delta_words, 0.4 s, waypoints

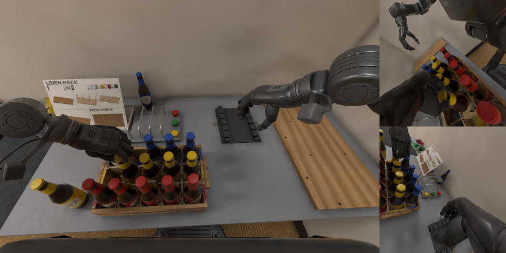R 179 330 277, -3 100 3, -70 -4 71, 43, tips 15 18 125, 21 76 125, 3 76 125, -13 76 121, -27 79 109. L -213 408 195, 5 100 6, -100 6 -4, 19, tips 15 -32 124, 21 -65 125, 4 -66 125, -13 -61 122, -28 -63 109. Base. Head 0 52. Camera 1431, 0 79 61, 100 0 0

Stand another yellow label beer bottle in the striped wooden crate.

R right 0 close 1t500501500i500500500m500500500r500500500l500499500 L right 1 down 3 close 15t501486495i499509497m501505498r500500500l500500500 B500500500 E499500
